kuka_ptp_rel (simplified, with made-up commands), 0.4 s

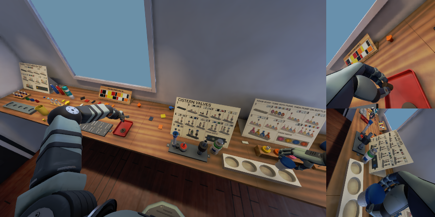R joints 136 56 -10 71 -15 -52 -88, 481 -493 213, -1 0 -100, 65 76 0, 46, tips 12 11 104, 18 69 105, 3 70 105, -11 64 103. L joints 100 49 31 67 21 6 -33, 584 489 84, 0 -1 -100, -88 -47 0, 5, tips 13 -30 104, 21 -49 105, 5 -47 105, -8 -36 47. Torso joints 835. Base. Head 16 44. Camera 134 22 752, 69 20 -70, 28 -96 0

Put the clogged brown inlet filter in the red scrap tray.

R: PTP_REL {A1 -0.06, A2 -0.02, A3 0.06, A4 -0.04, A5 0.01, A6 -0.01, A7 0.02}
R: GRIP(30.9)
L: PTP_REL {A1 -2.43, A2 -0.70, A3 0.18, A4 -1.40, A5 -1.53, A6 0.16, A7 0.53}
L: GRIP(0.0)
